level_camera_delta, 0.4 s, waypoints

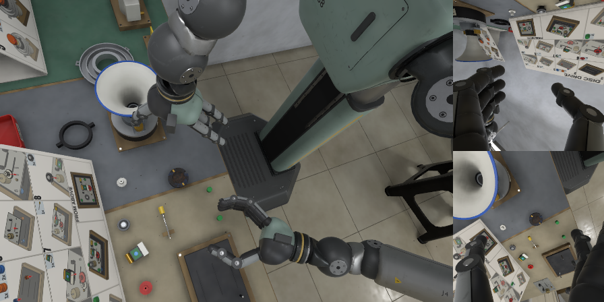R 1 542 249, 0 100 2, 100 0 -7, 126, tips 0 -75 145, 23 103 129, 0 73 147, -23 101 130. L 109 590 57, -96 12 24, -25 -3 -97, 71, tips 0 45 145, 23 -43 147, 0 -44 147, -23 -44 147. Base. Camera 766, 19 92 35, 98 -20 0

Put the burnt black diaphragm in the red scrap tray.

R499579502500500500477t500516500i500500500m500485500r500501499 L499500500500500500501t500500500i500501500m500500500r500500500 B500500500
